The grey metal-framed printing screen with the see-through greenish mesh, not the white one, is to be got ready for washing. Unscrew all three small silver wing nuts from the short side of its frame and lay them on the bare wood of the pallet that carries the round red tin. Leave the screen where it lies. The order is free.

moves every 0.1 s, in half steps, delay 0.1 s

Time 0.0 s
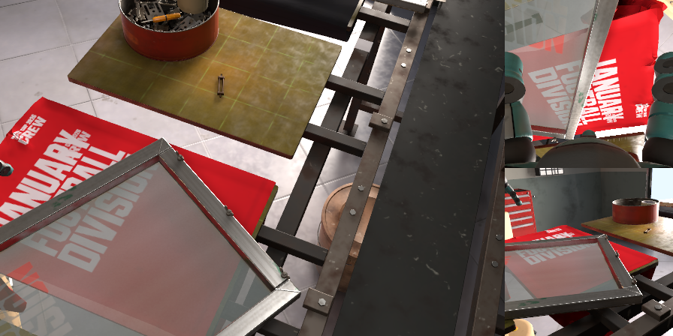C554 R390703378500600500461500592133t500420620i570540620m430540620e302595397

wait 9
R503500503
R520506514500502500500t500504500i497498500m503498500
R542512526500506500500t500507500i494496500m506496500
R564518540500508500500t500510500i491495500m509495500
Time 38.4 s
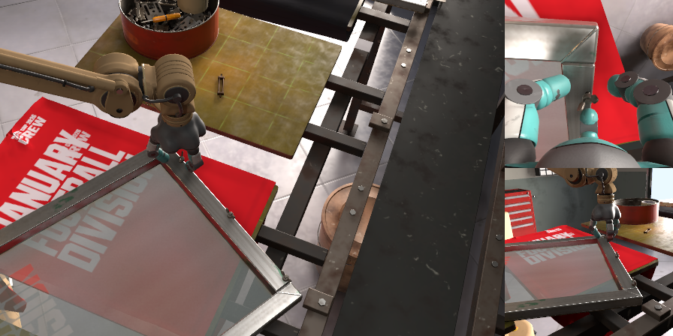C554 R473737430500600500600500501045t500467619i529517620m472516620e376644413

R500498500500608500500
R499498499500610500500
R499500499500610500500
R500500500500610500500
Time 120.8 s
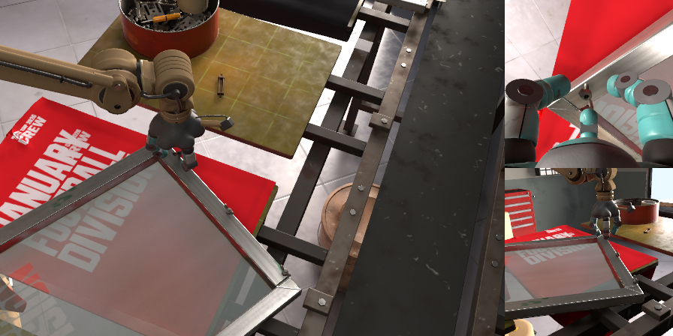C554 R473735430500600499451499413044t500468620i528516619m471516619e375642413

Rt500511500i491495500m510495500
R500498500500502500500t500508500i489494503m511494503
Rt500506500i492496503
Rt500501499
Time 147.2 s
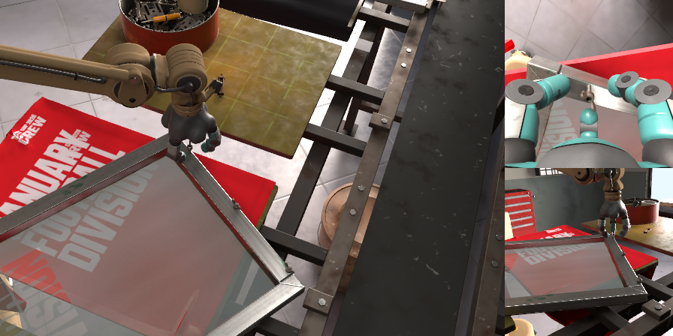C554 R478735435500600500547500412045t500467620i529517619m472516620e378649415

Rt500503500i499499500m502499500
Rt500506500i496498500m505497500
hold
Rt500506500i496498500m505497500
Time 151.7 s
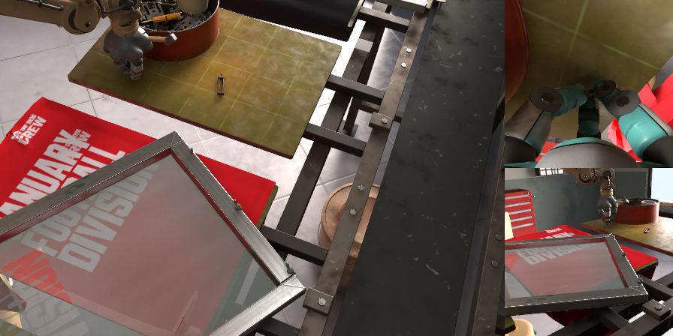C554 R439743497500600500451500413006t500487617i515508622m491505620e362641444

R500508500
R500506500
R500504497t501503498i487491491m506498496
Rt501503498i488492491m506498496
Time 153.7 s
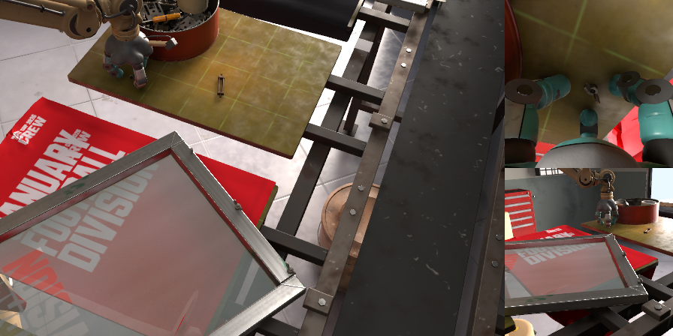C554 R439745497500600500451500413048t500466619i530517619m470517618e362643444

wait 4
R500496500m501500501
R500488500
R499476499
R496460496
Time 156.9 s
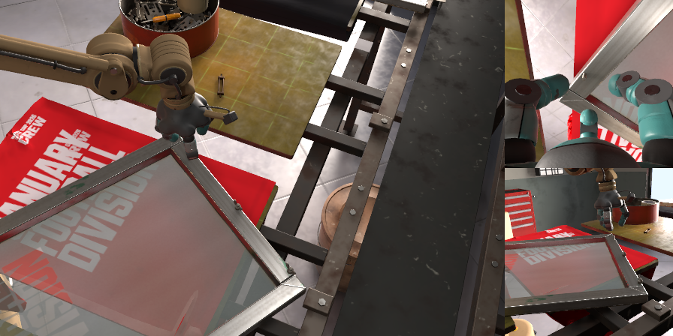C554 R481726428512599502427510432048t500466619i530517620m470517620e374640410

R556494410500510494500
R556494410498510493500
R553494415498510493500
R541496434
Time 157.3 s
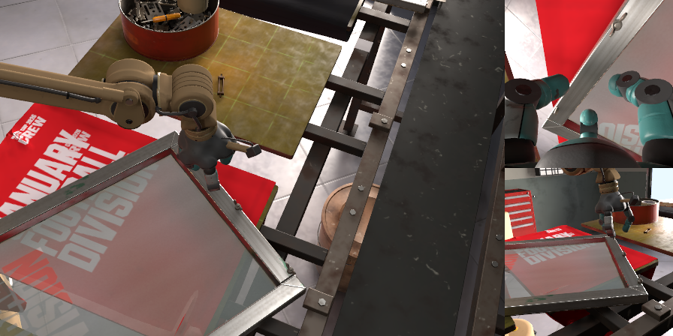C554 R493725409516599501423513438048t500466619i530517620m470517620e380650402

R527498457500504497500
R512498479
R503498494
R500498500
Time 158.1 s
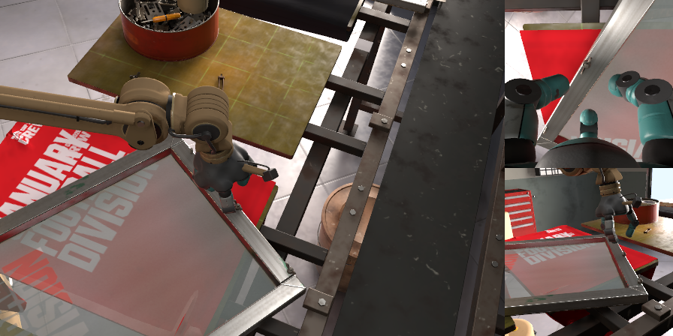C554 R499725401518598500421514440046t500467619i529517619m471517620e382656400

R523520500500502497500
R524526498500502497500
R518530498
R510532498
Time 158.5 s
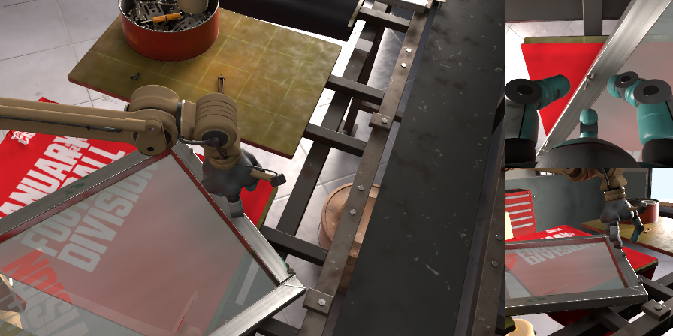C554 R504731401519598500421515441045t500467619i529517620m471516620e385667400

R503528500
R500518500
hold
R500502500
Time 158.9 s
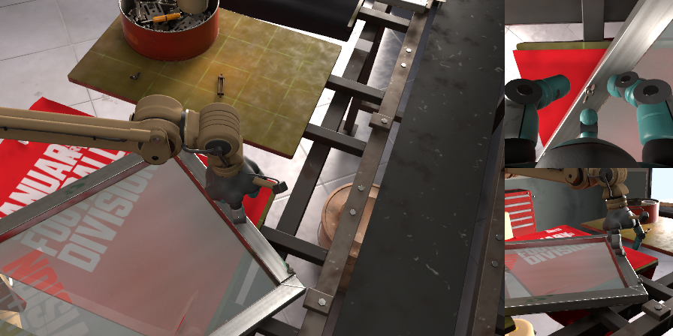C554 R504735401519598500421515441045t500467619i529517620m471516620e386670400

hold
hold
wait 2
R497500500t500503500i497498500m504498500
R497502500t500507500i494497500m507496500
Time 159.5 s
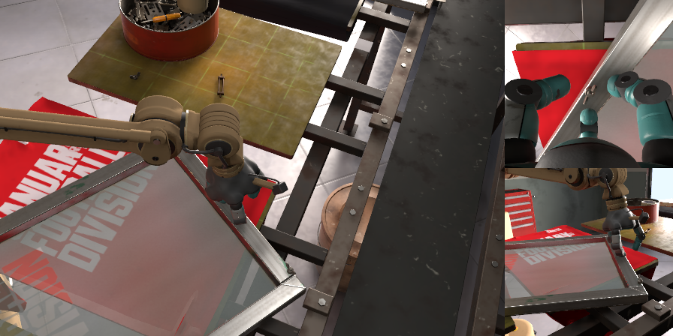C554 R504735401519598500421515441044t500467619i528516620m472516620e386670400

R497502500t500510500i491495500m509495500
Rt500511500i489494502m511494502
R497502500503502500500t500510500i489494502m510494502
Rt500504498i494496498m507496496
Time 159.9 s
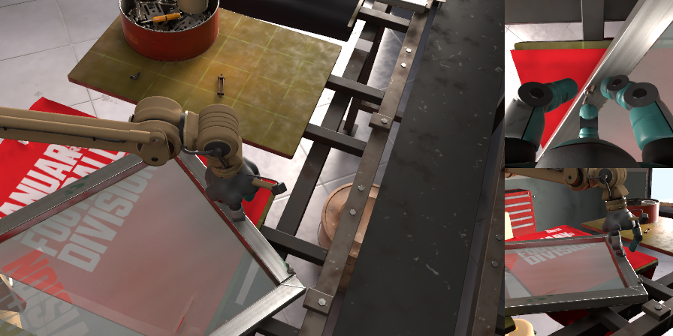C554 R504736401519598500420515441024t500479620i520512623m480511623e385669400

R500502500t500501500i497498499m504498499
R500502500t500503500i496498499
R499502501t500502499i497498498m504498498
R499502501t500505497i492495495m509495495
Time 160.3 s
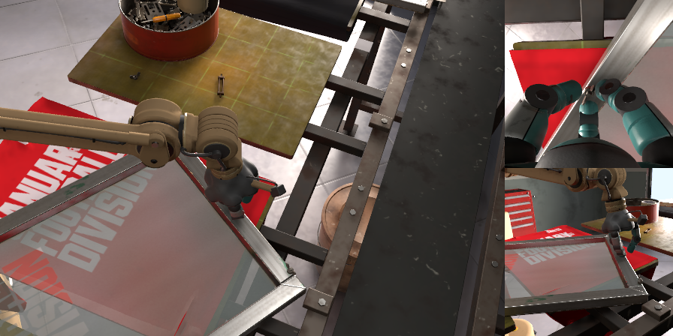C554 R504736401519598501420516442017t500481620i516509622m483510622e386669399

R500502500t500506495i489493491m513493491
Ri490494493
Ri493496495m509495494
Rt500500501i498499499m503498498
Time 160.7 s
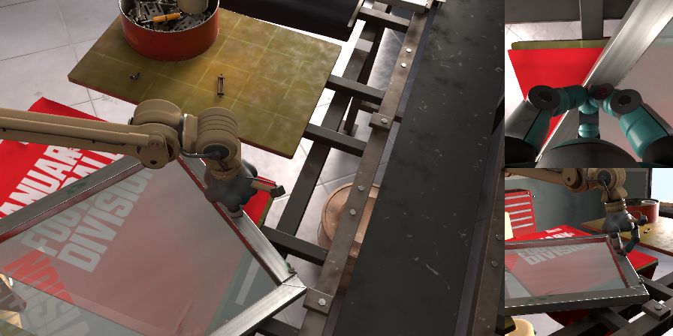C554 R503737401519598501420516442002t500487615i509505617m491505618e385669399

R496498499500500503500t500497503i502501502m499500501
R493500496500500506500t500497502
R491500492500502506500t500498501
R490500490500502506500i500500501
R488502489500502506500m501500500
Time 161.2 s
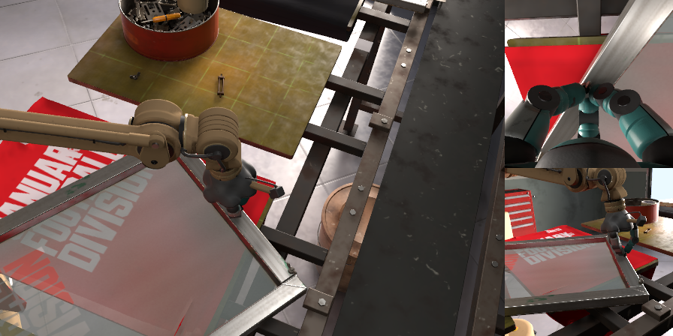C554 R502736400516599501419513442006t500483618i510506618m490506619e386669399

R488504489500500506500
R490504487500500506500
R490504487500502506500
R493504490499502504500
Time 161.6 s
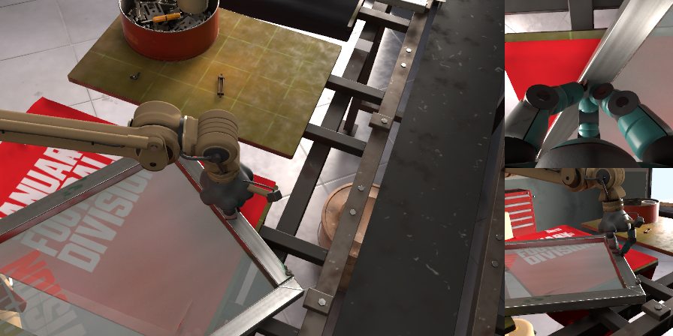C554 R500736398512599501419511443006t500483618i510506619m490506619e386669398

hold
hold
hold
R499502499496456501500
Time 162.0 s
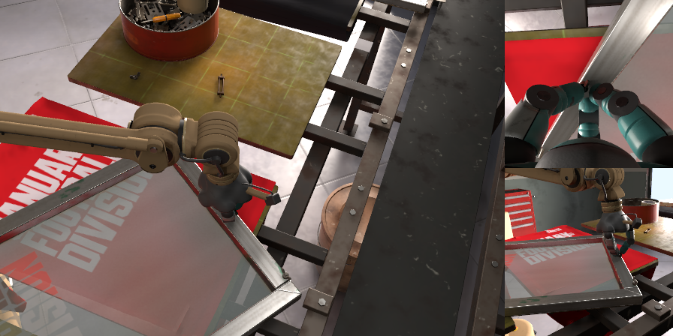C554 R500736397511599500418509443006t500483618i510506619m490506619e386669398

R499502499490414502500
R499504499489396500500
R499502501487392499500
R499502501487392499500t500503499i499499499m501499500
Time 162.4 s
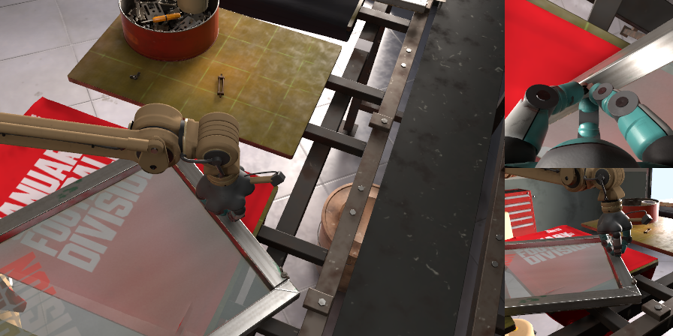C554 R500736397511599500473503404007t500482618i510506619m490506619e386669398

R500502500489392500500t500504498i498499498m502499499
R500502500489392500500i497498497m503498498
R499500499489392500500t500503498i496498497m504498497
R497500500487392499500t500503498i496497497m504498497
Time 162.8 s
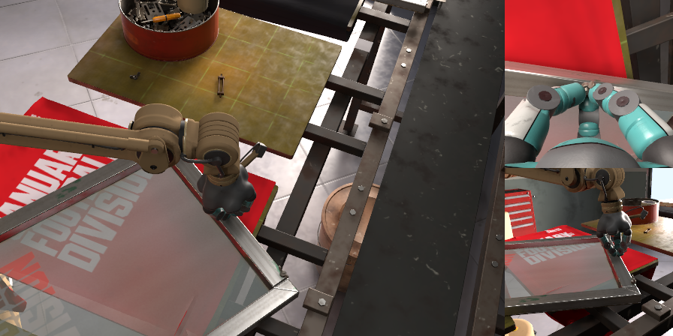C554 R500737397511599501549495413004t500485617i510506618m491505618e386670398

R497500500487392499500t500503498i495497497m505497497
R499498499489394500500t500503498i495497496
R500498500489394500500
R500500500489394500500
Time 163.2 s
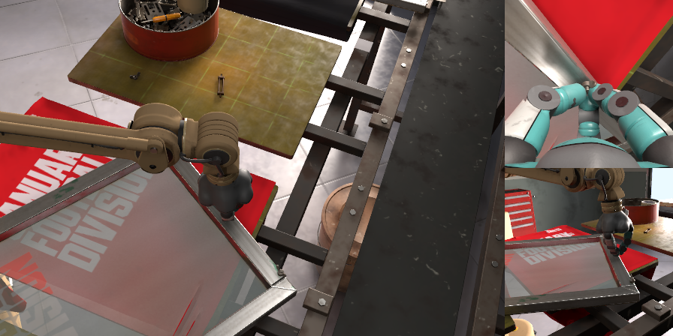C554 R500737397511599501596490473002t500485617i509505618m492505618e386670398

R497500500489394500500m504498496
R499500499489394500500
R499500499487394499500
R499500499487394499500
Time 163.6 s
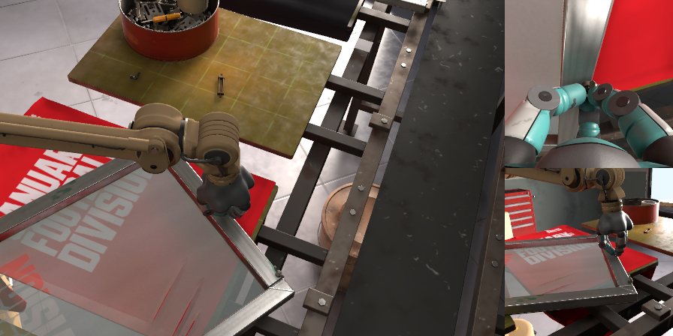C554 R500737398511599501591490540002t500485617i509505618m492505618e386670398

R499498499487392499500
R499500499489394500500
R499500499489394500500
R499500499487394499500
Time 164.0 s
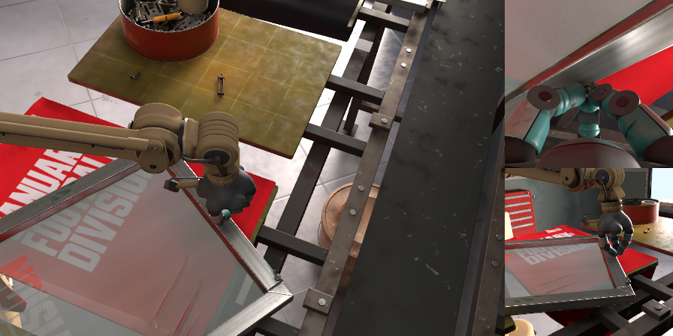C554 R500737398511599501527496596002t500485617i509505618m492505618e386670398

R499500499487394499500
R500500500487394499500
R501500499489394500500
R501500499489394500500
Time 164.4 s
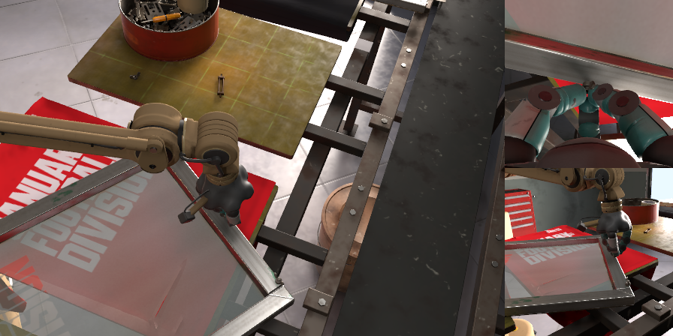C554 R499736397511599500460504591002t500485616i509505618m492505618e386669398

R500500500487394499500
R499500501487392499500
R500500503490400499500
R501500501494436500500
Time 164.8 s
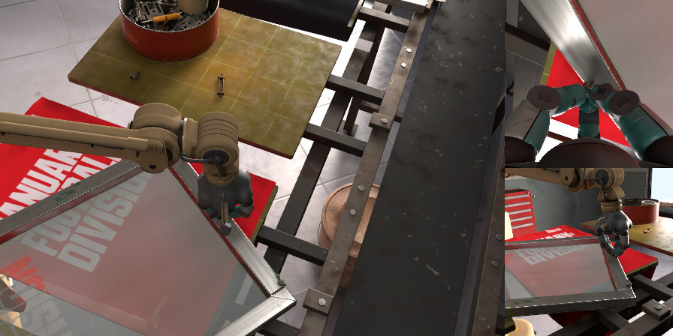C554 R499736397511599500407510536002t500485616i509505618m492505618e386669398

Rm504498497
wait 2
Rt500501500i498499499m502499499
R501498501t500499500i499500500m501500500
R501498501499500499500i502501498m499501498
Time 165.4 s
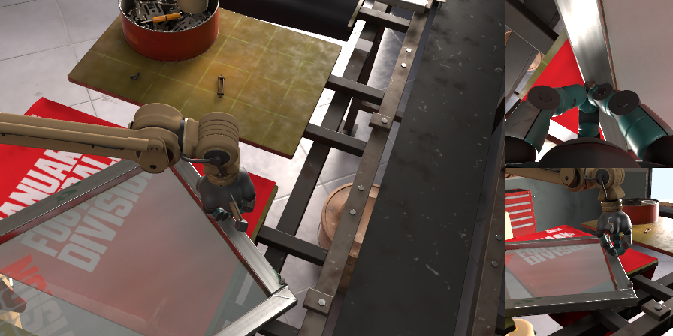C554 R499736397510599500402510518002t500486616i509505618m492505618e386670398

R503498500i502501498m498501497
Rt500499500i503501498m496502499
R503498500501508499500t500498500i502501498m497502498
R500498500506544500500t500494501i505503499m493504500
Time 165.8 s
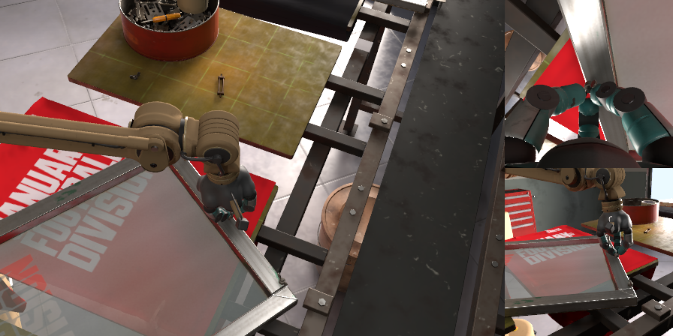C554 R500736397511599500402511518007t500484616i512507617m490506616e386670398

R500498500508584500500t500489502i512507501m489507502
R500498500511606500500t500486502i515509502m485509503
R500498500511608500500t500488502i512507503m487508504
R499498499511608500500
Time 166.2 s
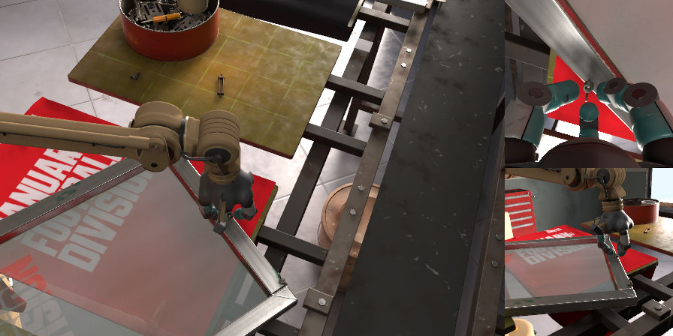C554 R500736398511599500431508572030t500473618i522513617m479512617e386670398

R499500499513608498500t500496501i504502502
R499500501513608498500m497502501
R499498501513610501500
R500498500513610501500
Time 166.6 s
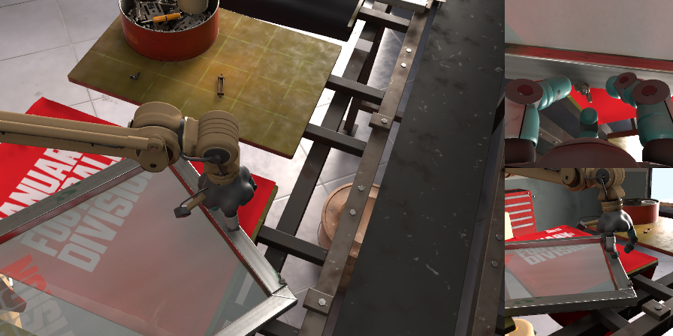C554 R500736397512599500493501600042t500468619i527516619m473516619e386669398

R500500500511608500500
R499500499511608500500
R499498499513608498500
R500498500513608498500
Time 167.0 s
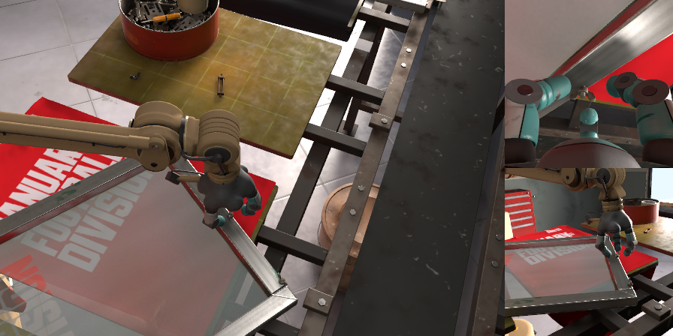C554 R500736398511599499567493574044t500467619i528516619m472516620e386670398

R500500500514608500500
R500500500513608501500
R499500499511608500500
R499498501511608500500
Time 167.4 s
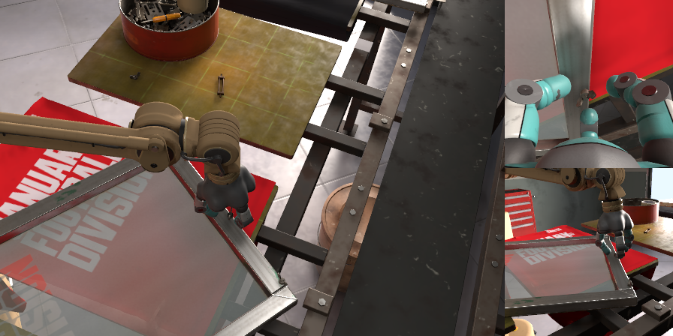C554 R500736397511599500599489493044t500467619i528516620m472516620e386670398

R499498501513608498500
R500498500513610498500
R499500499511608500500
R499498499513608501500
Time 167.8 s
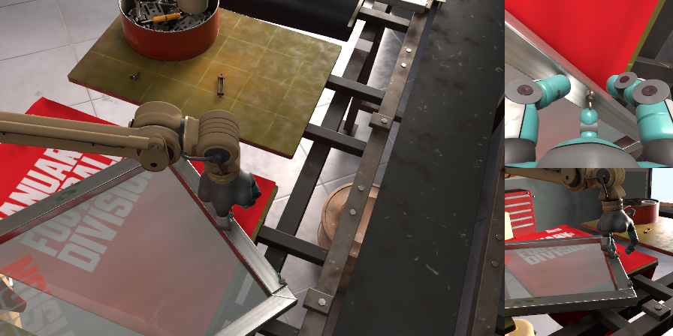C554 R500736398511599500571492430044t500467619i528516620m472516620e386670398

R500498500513608498500
R500500500513608498500
R499500501511608500500
R499498499511608500500
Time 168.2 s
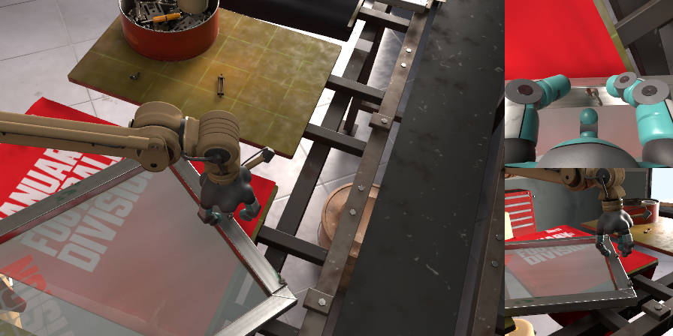C554 R500736397511599500490501400044t500467619i528516620m472516620e386670398

R500498500511602500500
R499498499508566500500
R500500500503524500500
hold
